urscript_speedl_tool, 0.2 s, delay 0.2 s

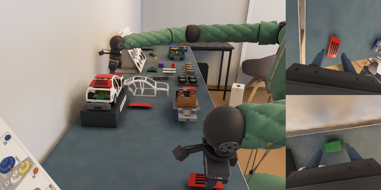R -182 444 1343, -21 98 0, 1 0 100, 73. L 171 419 500, 5 89 45, 9 -46 89, 52. Camera 1336, 0 38 93, 100 -1 0

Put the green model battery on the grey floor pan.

speedl(in_tool([0.000, -0.001, 0.035, 0.00, -0.01, 0.00]), a=5) # right
rq_move(103) # right
speedl(in_tool([0.000, 0.000, 0.000, 0.00, 0.00, 0.00]), a=5) # left
rq_move(135) # left
